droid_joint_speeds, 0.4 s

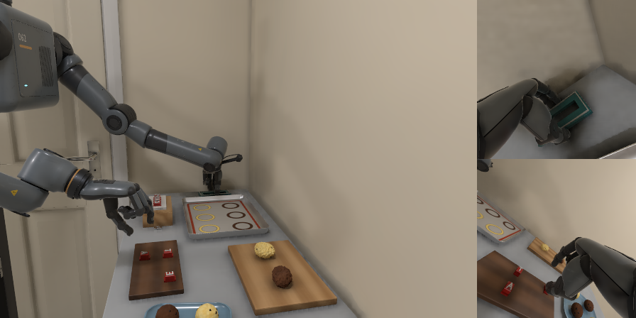R joints -11 74 -53 123 -50 -47 110, 410 -241 125, 42 -3 -91, 91 6 42, 19, tips 17 22 124, 26 70 125, 6 44 75, -13 40 66. L joints 37 5 -5 35 -24 -85 116, 602 342 16, 0 1 -100, 19 -98 -1, 53, tips 17 -11 124, 27 -80 125, 6 -80 125, -13 -40 66. Torso joints 845. Camera 548 -963 418, 11 97 -20, 99 -11 1

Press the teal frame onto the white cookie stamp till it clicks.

[0.00, 0.00, 0.00, 0.00, 0.00, 0.00, 0.00, 0.80, 0.000, 0.000, 0.000, 0.000, 0.000, 0.000, 0.000, 0.000, 0.000, 0.000, 0.000, 0.000, -0.03, 0.00, 0.01, 0.10, -0.01, -0.06, -0.04, 0.61, 0.000, -0.002, -0.001, 0.000, 0.008, -0.002, 0.000, 0.003, -0.002, 0.000, 0.000, -0.008, 0.000]
